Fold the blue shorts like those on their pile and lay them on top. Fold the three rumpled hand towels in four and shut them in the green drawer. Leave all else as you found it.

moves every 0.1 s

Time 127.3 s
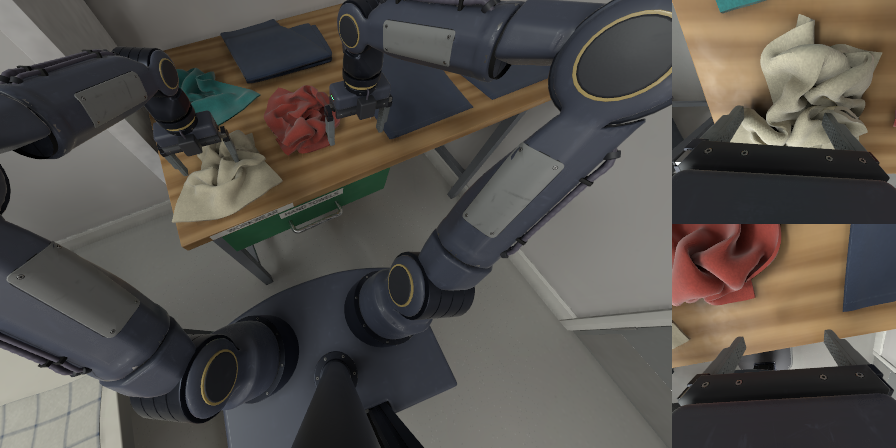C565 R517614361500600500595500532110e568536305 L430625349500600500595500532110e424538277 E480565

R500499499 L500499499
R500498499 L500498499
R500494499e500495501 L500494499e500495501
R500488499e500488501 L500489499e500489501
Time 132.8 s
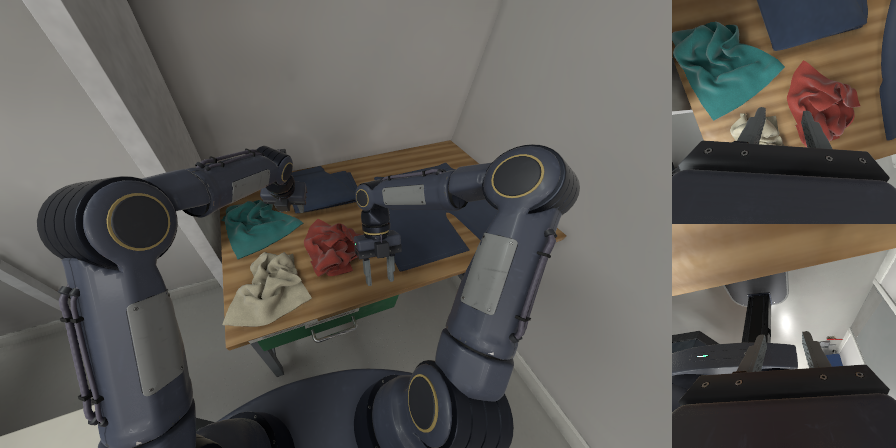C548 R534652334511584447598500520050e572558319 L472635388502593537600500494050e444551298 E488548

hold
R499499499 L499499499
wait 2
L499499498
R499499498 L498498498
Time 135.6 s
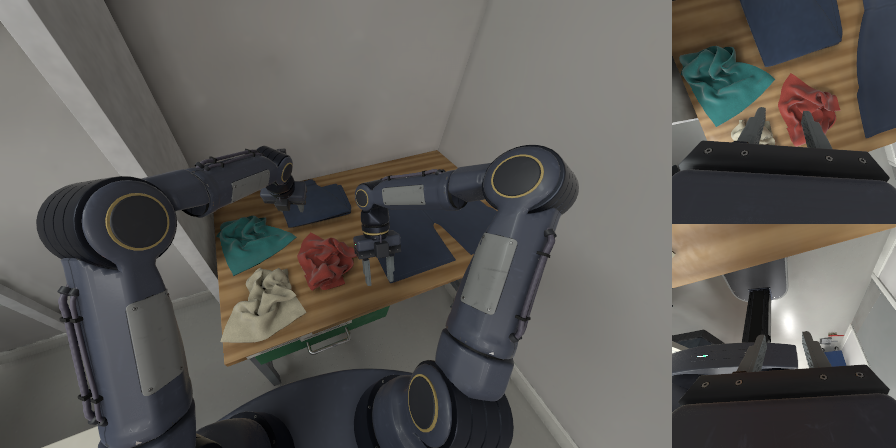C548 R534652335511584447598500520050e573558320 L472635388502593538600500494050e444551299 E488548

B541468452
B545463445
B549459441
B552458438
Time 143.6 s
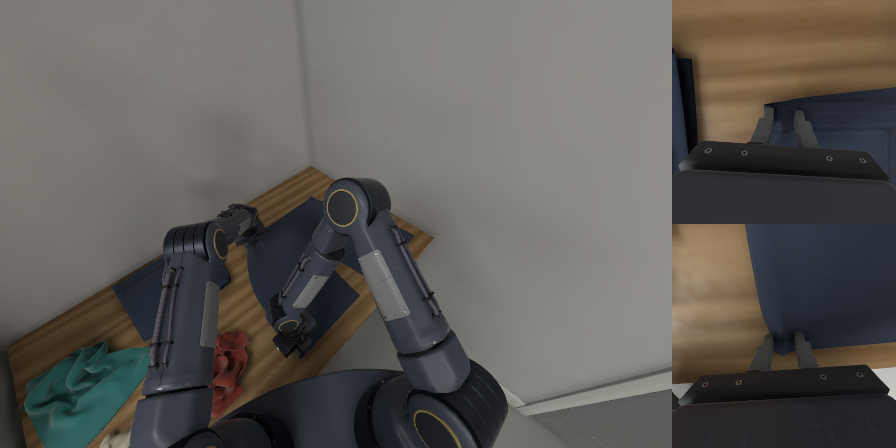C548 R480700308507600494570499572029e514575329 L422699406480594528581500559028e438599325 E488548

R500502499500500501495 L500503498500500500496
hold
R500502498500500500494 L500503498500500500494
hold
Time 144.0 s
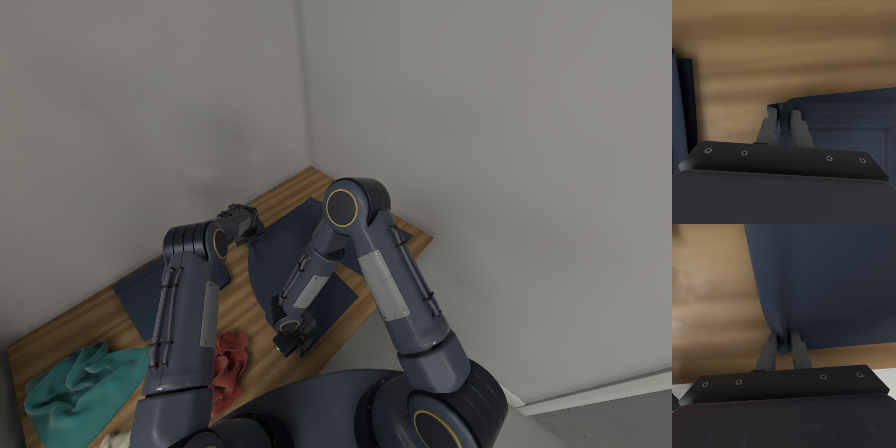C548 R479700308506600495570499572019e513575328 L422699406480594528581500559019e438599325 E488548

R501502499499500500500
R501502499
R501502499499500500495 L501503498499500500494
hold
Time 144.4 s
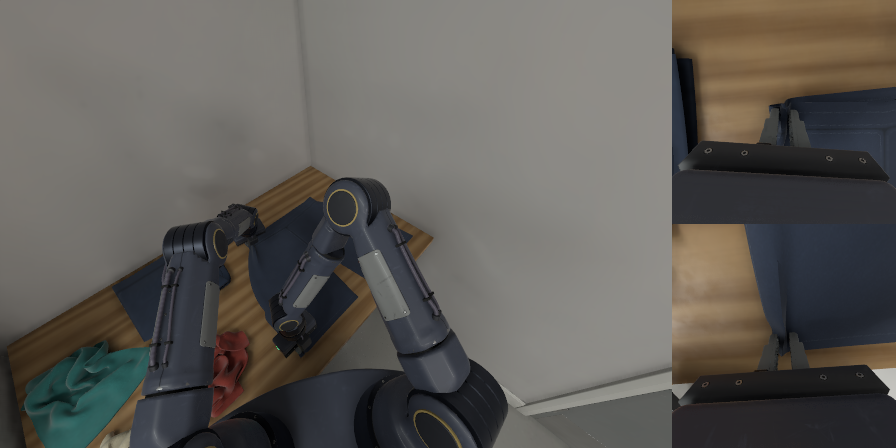C548 R479700308506600495570500572015e514575328 L422699406480594528581500559014e438599325 E488548

hold
hold
R501502498500500500495 L500503499500500500496
hold
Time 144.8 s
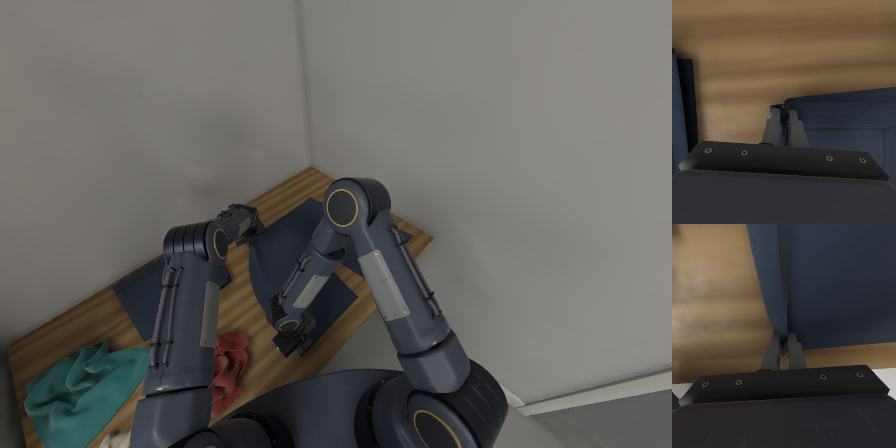C548 R479700308506600495570500572010e514575328 L422699406480594528581500559010e438599325 E488548

hold
R501502499
R501502499499500500497 L500503498500500500496
R501502499499500500497
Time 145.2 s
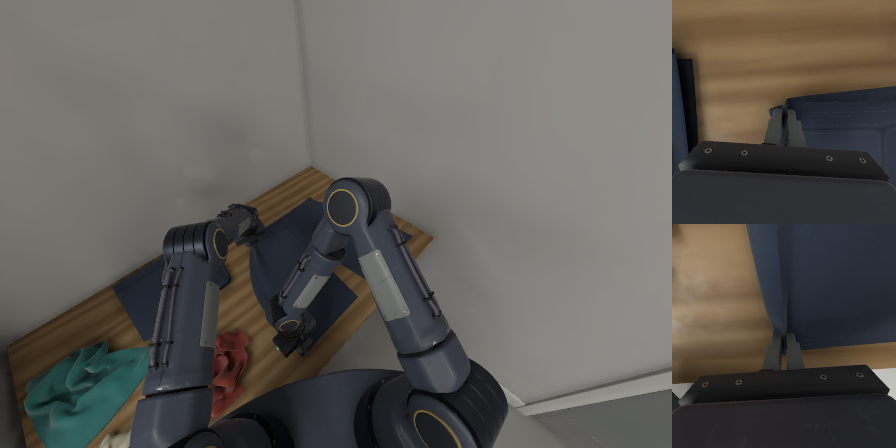C548 R479700308506600494570500572007e514575328 L422699406480594528581500559006e438599325 E488548

hold
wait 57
R501497499 L500501498
R501490499 L500498497
R500481499 L499494497
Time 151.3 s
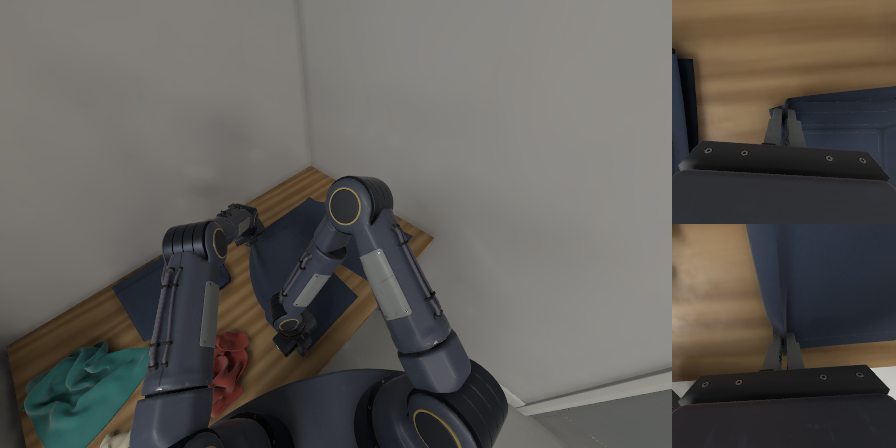C548 R480699308506600494570500572006e515574328 L422699406480594528581500559006e438598325 E488548

R499475499 L499490497
R500472500e517485498 L498486497
R500473500e517486498 L498485497
R501473499e517486497 L497486496
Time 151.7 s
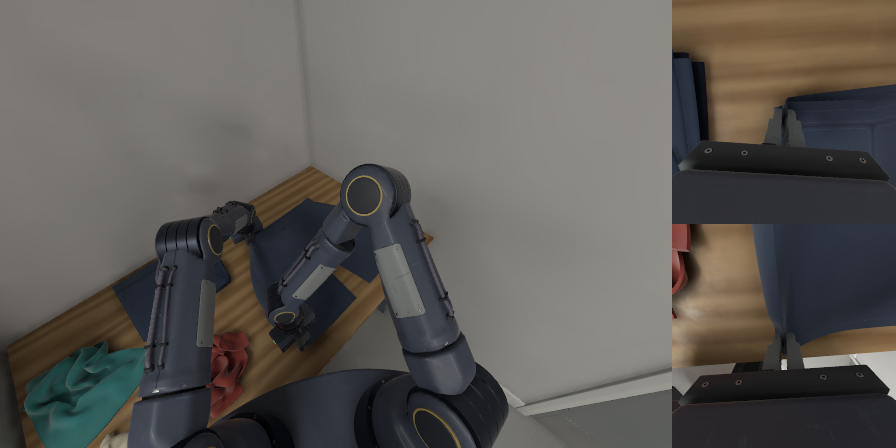C548 R479687308506600494570500572006e522567327 L421694405480594528581500559006e437594324 E488548

R501473498e516486496 L498486496
R501473499500501500500e516487495 L497485496
R500472499500502500500e516487494 L497484496
R501473499500503500500e516487493 L497485495
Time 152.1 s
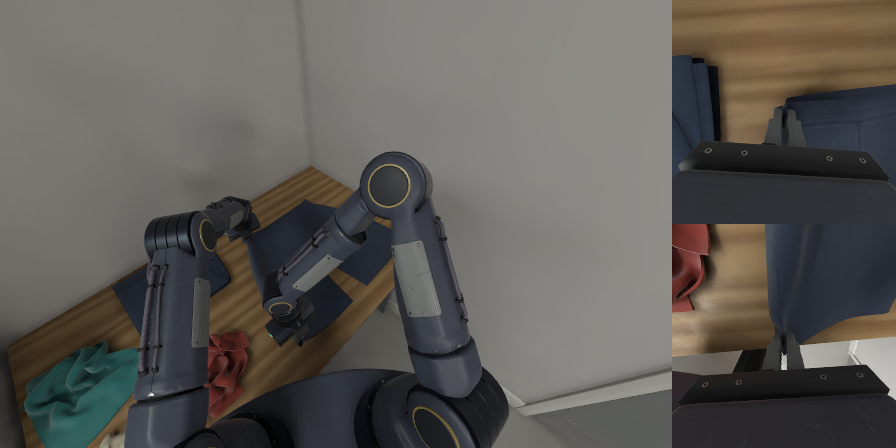C548 R479676308506600494571500571006e529561324 L419689403480594528581500559006e436589322 E488548

R501472499500503500500e516487493 L497484495
R501473499500503500500 L496484494
R501472500500504500500 L496483494
R502472500500504499500 L496482494
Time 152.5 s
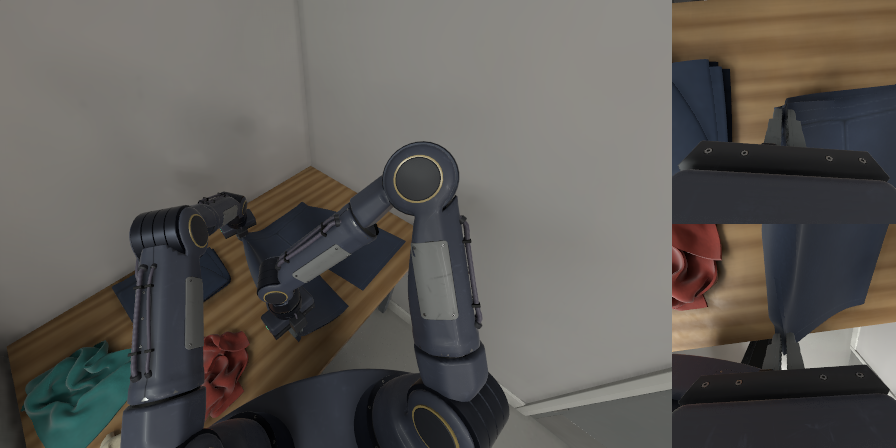C548 R480666308505600494573500568006e535555320 L418683401480594528581500559006e435583319 E488548

R502473500500503499500 L496483494
R501473500500503500500 L495483494
R501474500500503500500 L495484493
R502473500500503500500 L495482492
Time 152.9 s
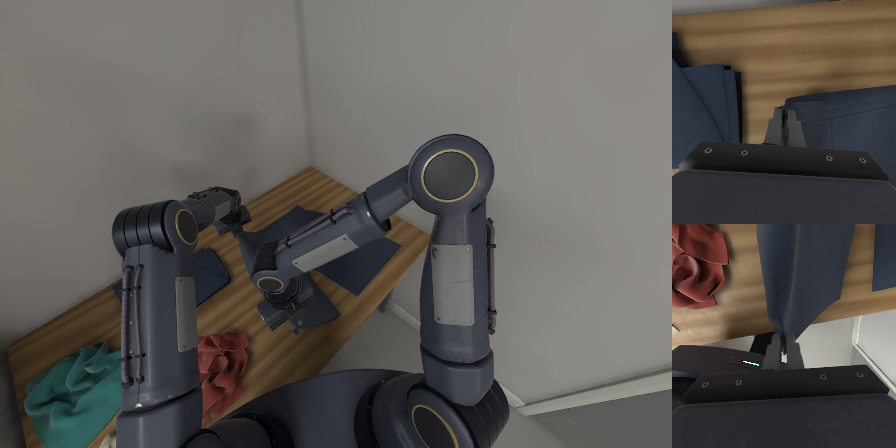C548 R480653309505600494577500564006e541550316 L416675399480594528581500559006e433577317 E488548

R502472500500503500500 L495481492
R502472500500504500500 L495481492
R502473500 L494481492
R502478500500503499500e510496495 L495483494
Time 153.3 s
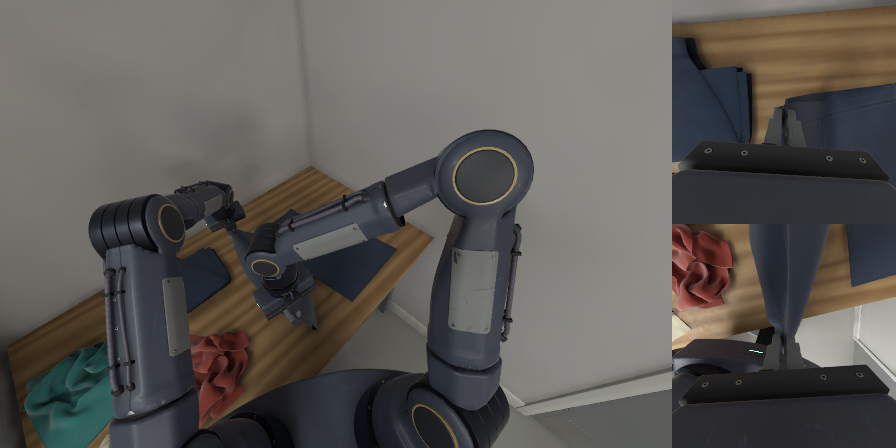C548 R481642309505600494580500560006e546546310 L413668396480594528581500559006e432571313 E488548

R501484500 L496488495
R501492500 L498494497
R501497499
L500499499500500500500
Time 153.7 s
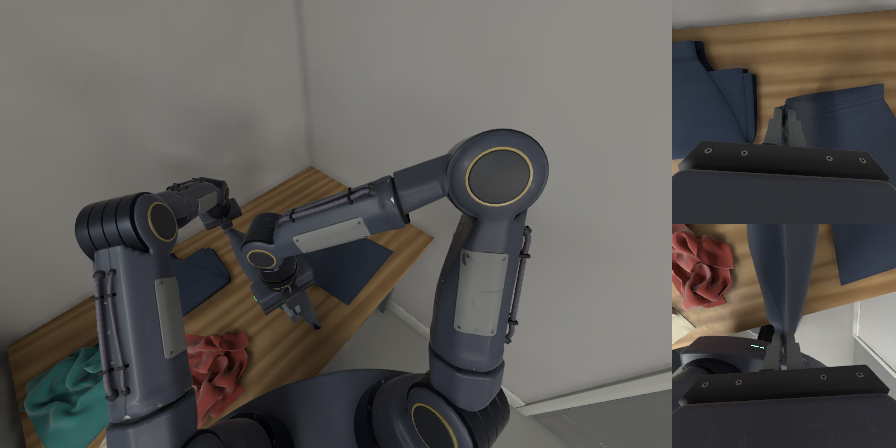C548 R481637309505600494581499559006e548545310 L412665395480594528581500559006e431569311 E488548

hold
hold
hold
hold
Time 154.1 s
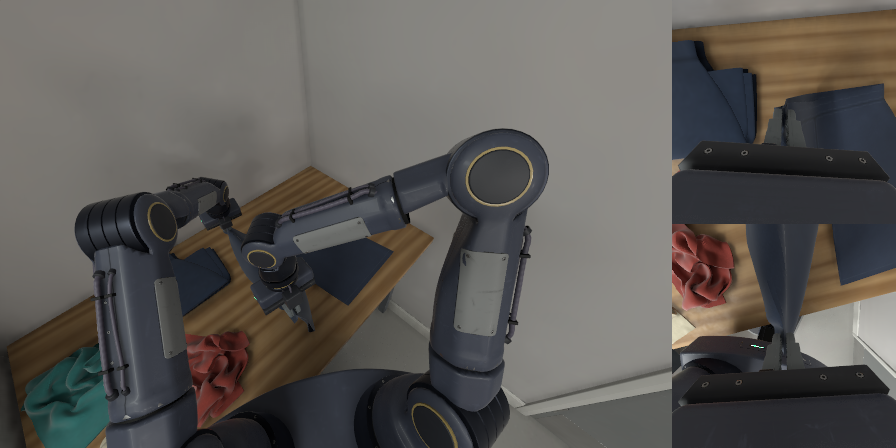C548 R481638309506600493581499559006e548545310 L412665395480594528581500559006e431569311 E488548

hold
hold
hold
hold
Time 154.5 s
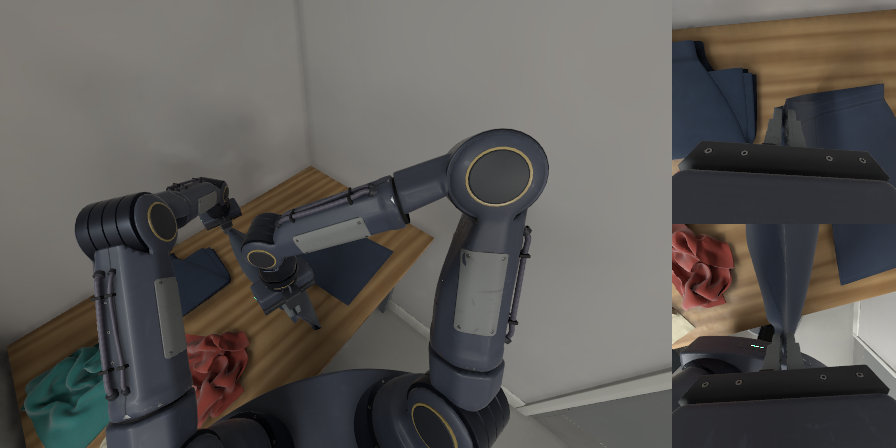C548 R481638309506600493581499559006e548545310 L412665395480594528581500559006e431569311 E488548

hold
hold
hold
hold
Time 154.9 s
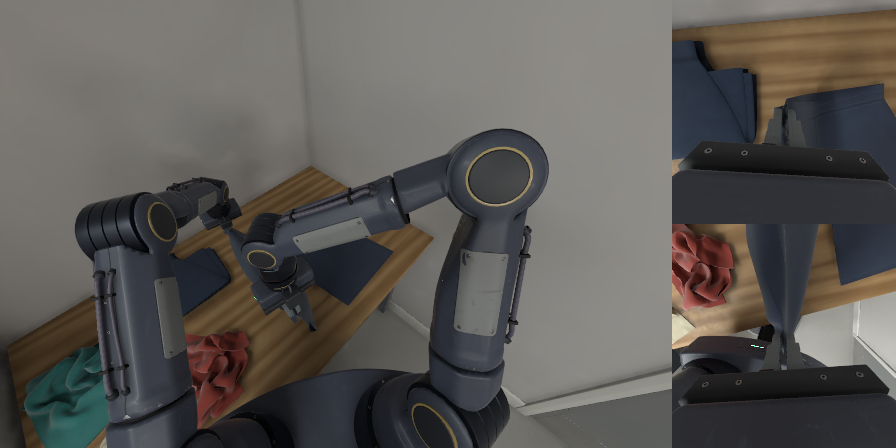C548 R481638309506600493581499559006e548545310 L412665395480594528581500559006e431569311 E488548

hold
hold
hold
hold
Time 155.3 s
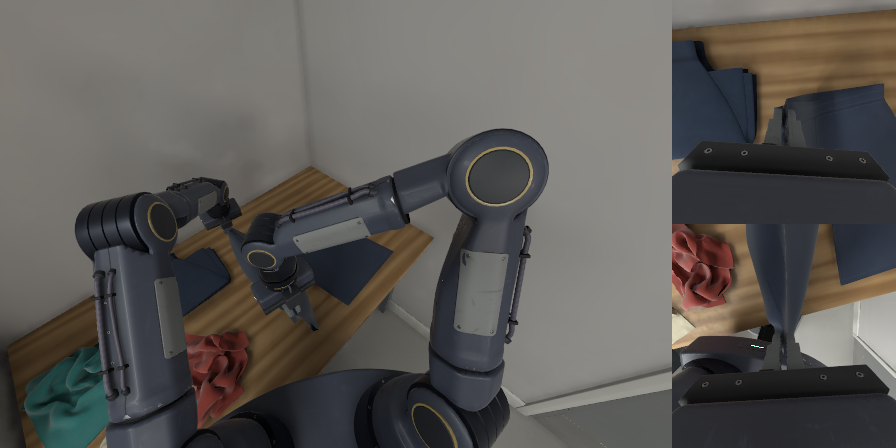C548 R481638309506600493581499559006e548545310 L412665395480594528581500559006e431569311 E488548

hold
hold
hold
hold
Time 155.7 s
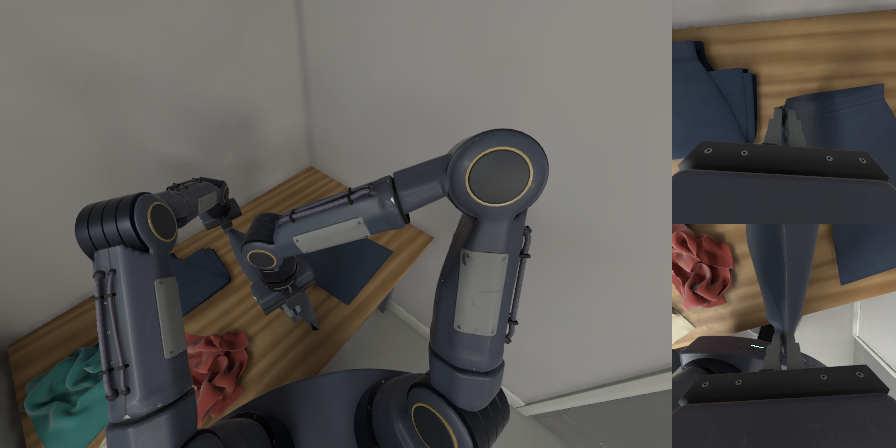C548 R481638309506600493581499559006e548545310 L412665395480594528581500559006e431569311 E488548

hold
hold
hold
hold
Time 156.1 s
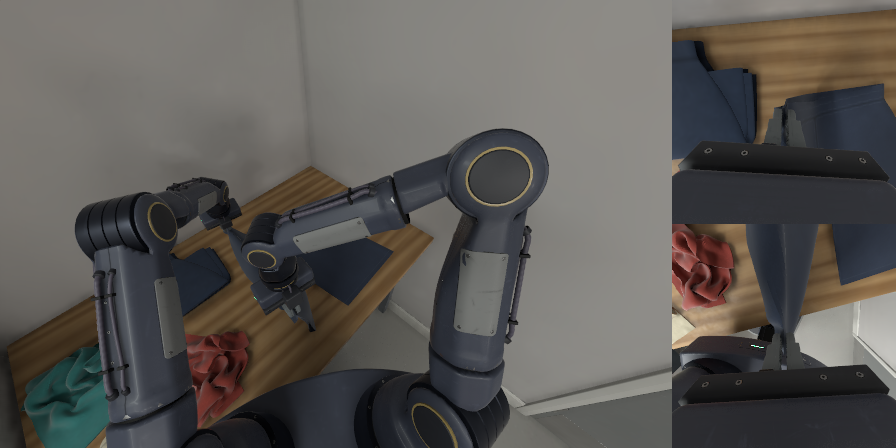C548 R481638309506600493581499559006e548545310 L412665395480594528581500559006e431569311 E488548

hold
hold
hold
hold
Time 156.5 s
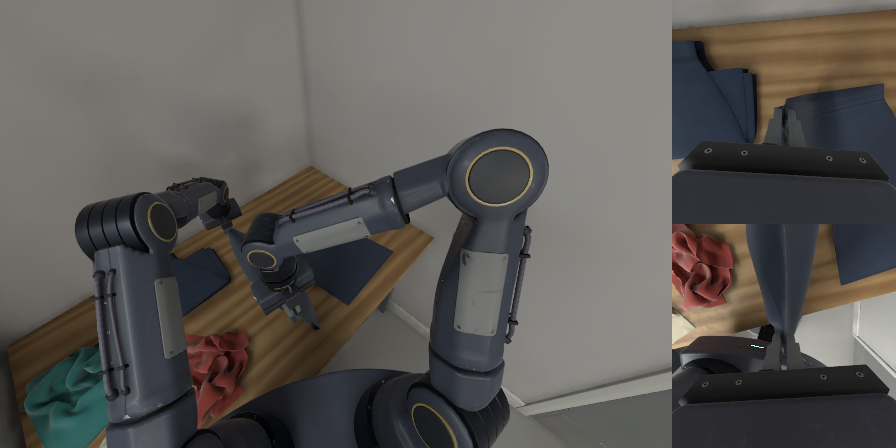C548 R481638309506600493581499559006e548545310 L412665395480594528581500559006e431569311 E488548

hold
B503496500
B510486500
B519473499
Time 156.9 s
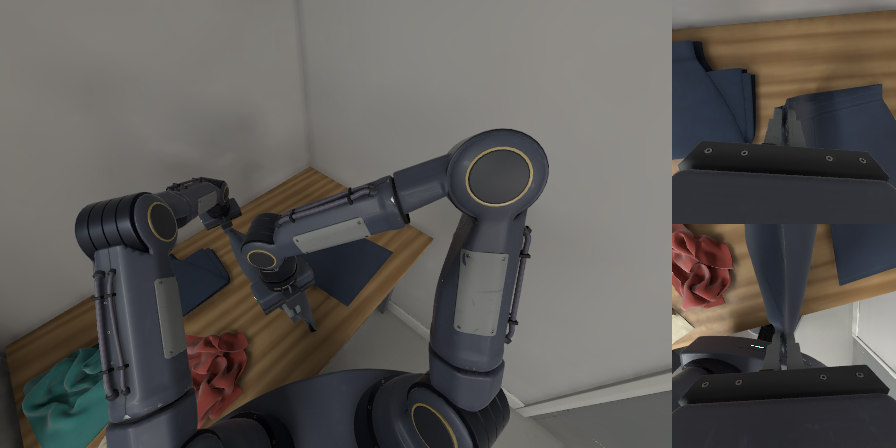C548 R481637310506600494581499559006e549545311 L412665396480594528581500559006e432569313 E488548

B527463499
B532456499
B532455499
L500498498 B528461499
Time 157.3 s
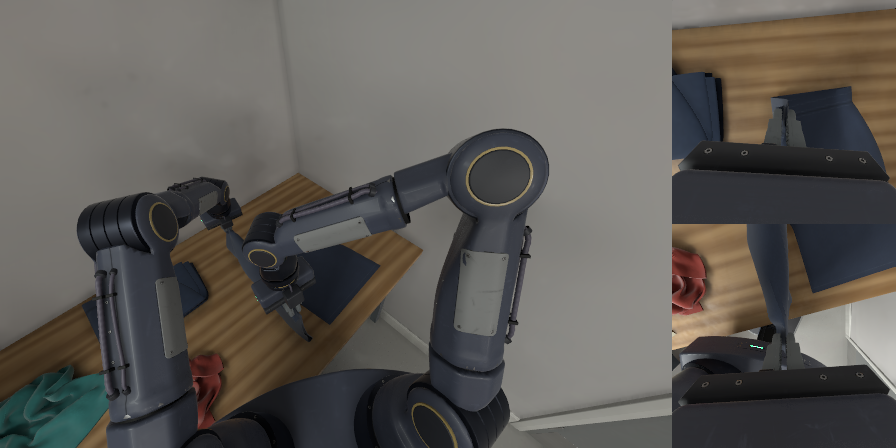C548 R481638309505600493581500559006e548545309 L412665395480594527581500559006e431569311 E488548

R499498496500500500500 B521471499
B512484500
hold
R497499496
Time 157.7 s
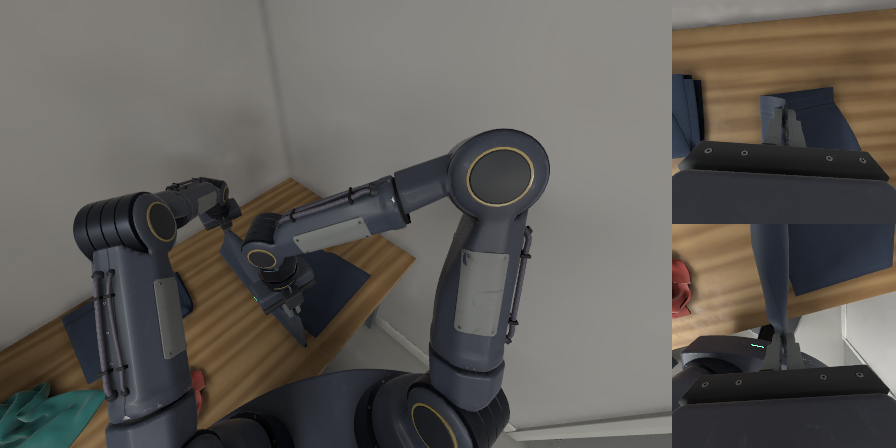C548 R481637309505600493581500559006e547545309 L412664394480594528581500559006e430569310 E488548

hold
hold
hold
hold
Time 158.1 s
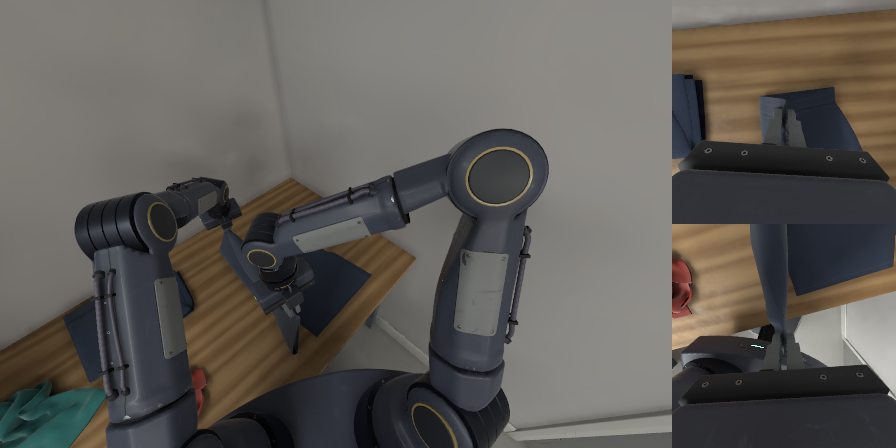C548 R481637309505600493581500559006e548545310 L412665395480594528581500559006e431569311 E488548

hold
hold
hold
hold
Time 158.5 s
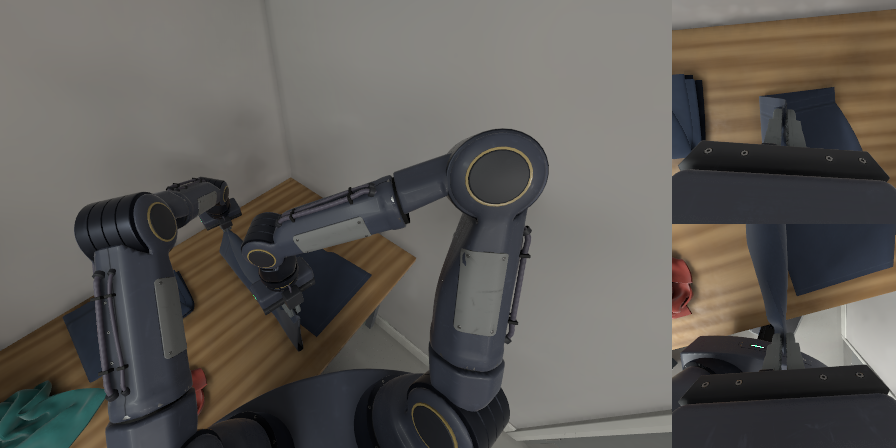C548 R481637309505600493581500559006e548545310 L412665395480594528581500559006e431569311 E488548

hold
hold
hold
hold
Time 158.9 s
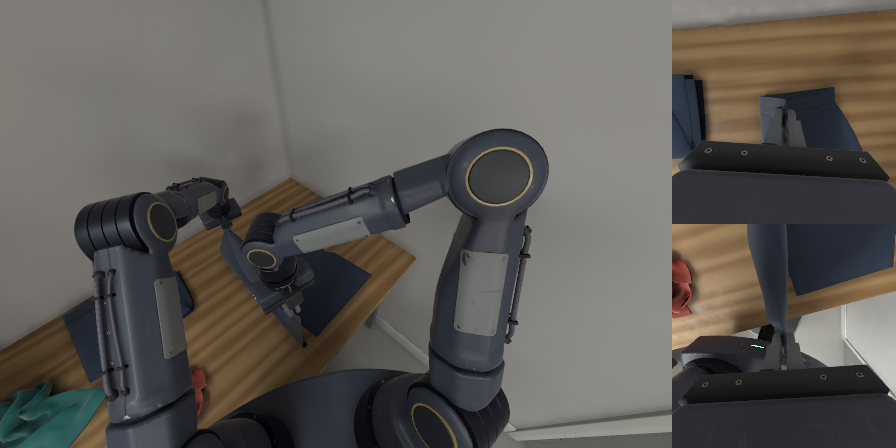C548 R481637309505600493581500559006e548545310 L412665395480594528581500559006e431569311 E488548

hold
hold
hold
hold
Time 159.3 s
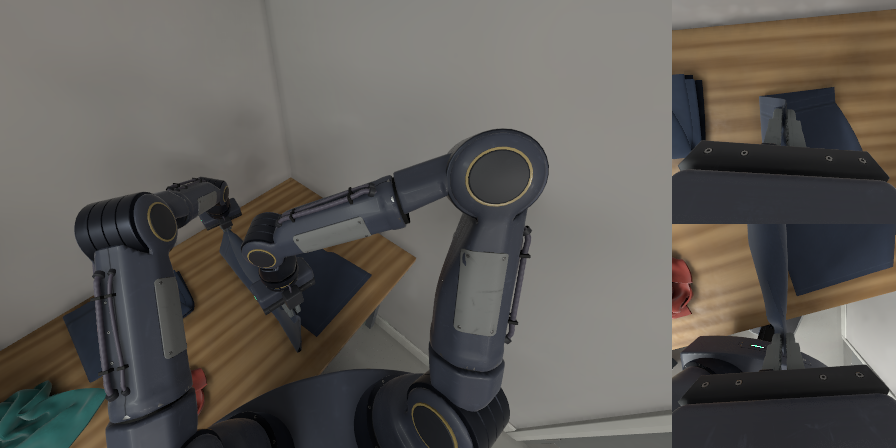C548 R481637309505600493581500559006e548545310 L412665395480594528581500559006e431569311 E488548

hold
hold
hold
hold
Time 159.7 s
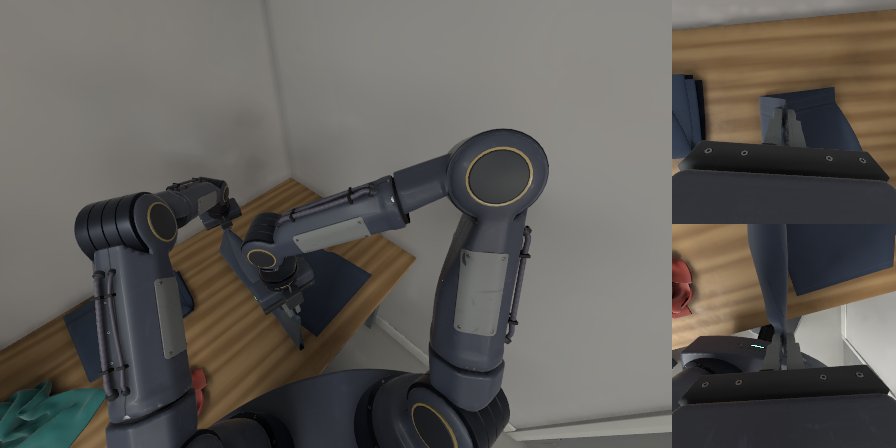C548 R481637309505600493581500559006e548545310 L412665395480594528581500559006e431569311 E488548

hold
hold
hold
hold
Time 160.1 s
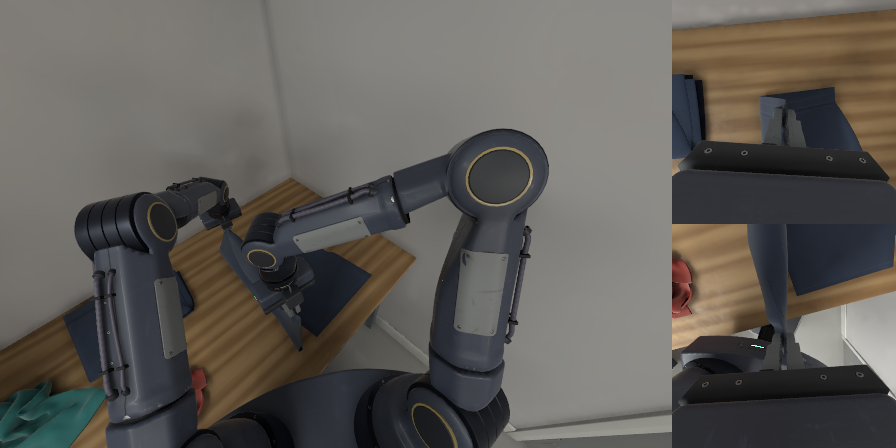C548 R481637309505600493581500559006e548545310 L412665395480594528581500559006e431569311 E488548

hold
hold
hold
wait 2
R504500504 L501500500
